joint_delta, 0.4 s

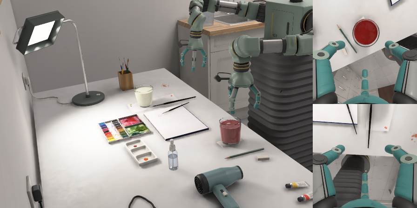R joints 105 31 -107 98 -112 91 -24, 539 -141 196, 12 1 -99, -45 -89 -6, 106, tips 0 -61 146, 53 31 147, -53 30 147. L joints 93 46 -93 74 -123 109 -97, 581 354 173, 0 0 -100, 0 -100 0, 105, tips 0 61 146, 52 -30 146, -52 -30 146. Torso joints 322. Camera 1290 1393 753, -30 -86 -41, -93 36 -8

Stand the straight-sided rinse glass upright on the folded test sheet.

R499499500498500500499501t500500500i500500500m499500500 L562564487591502559498501t500500501i501500500m499500500
